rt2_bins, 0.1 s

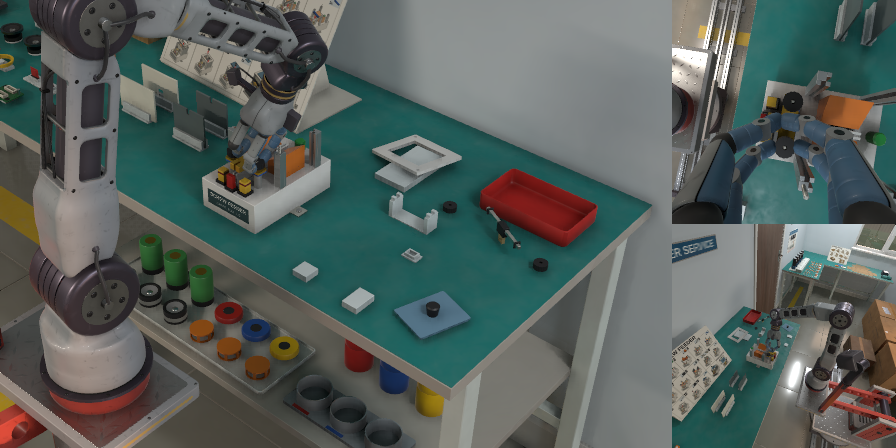R 691 19 119, -7 37 -93, 98 19 0, 0, tips 18 -7 143, 18 3 141, -18 18 146, -18 -16 146. Base. Camera -389 -1053 1100, 62 51 -59, 64 -76 2

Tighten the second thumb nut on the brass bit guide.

0 128 128 128 128 128 118 255 128 128 128 128 128 128 128 128 128 128 128 128 128 128 128
